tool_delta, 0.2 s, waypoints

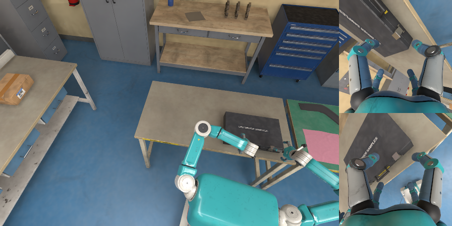R 765 1160 521, 11 81 58, -15 59 -79, 90, tips 0 -52 123, 52 0 123, 0 52 123, -52 0 124. L 490 1159 577, 11 80 58, -15 59 -79, 89, tips 0 52 123, 51 0 123, 0 -51 123, -51 0 123. Base. Camera 1360, 0 82 58, 100 -1 0

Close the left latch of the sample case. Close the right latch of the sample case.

done
